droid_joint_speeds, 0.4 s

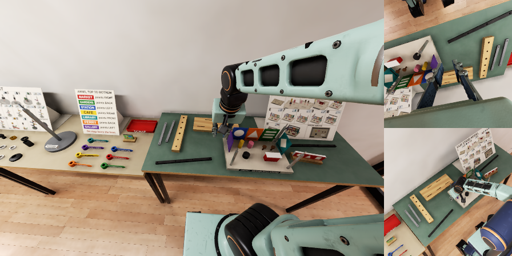R joints -32 -14 -19 130 -11 49 20, 374 43 211, 25 -1 -97, 2 100 -1, 30. Torso joints 280. Base. Camera 0 140 618, 70 4 -71, 6 -100 0

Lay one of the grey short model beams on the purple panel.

[-0.14, 0.79, 0.19, -0.58, 0.32, 0.03, 0.22, 0.78, 0.000, 0.000, 0.000, 0.000]
